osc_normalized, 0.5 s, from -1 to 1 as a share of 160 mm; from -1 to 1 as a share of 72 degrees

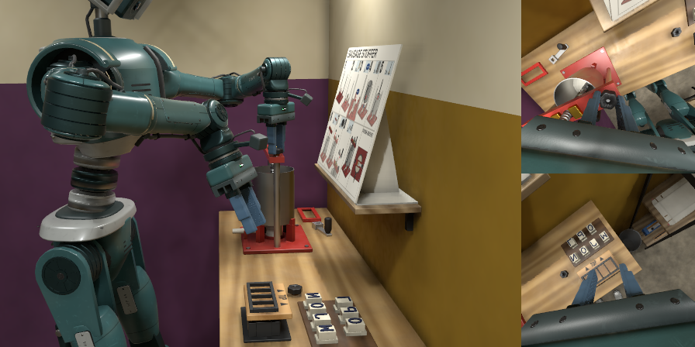R 392 -266 1026, 41 -10 -91, -23 -97 0, 40. L 400 227 1085, 0 1 -100, -51 -86 -1, 28. Base. Camera 504 -1284 1326, -10 98 -20, 100 9 -1

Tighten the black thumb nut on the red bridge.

[0.000, 0.000, 0.000, 0.000, 0.000, 0.000, 0.26, 0.000, 0.000, 0.000, 0.000, 0.000, -0.013, 0.25, 0.000, 0.000, 0.000]
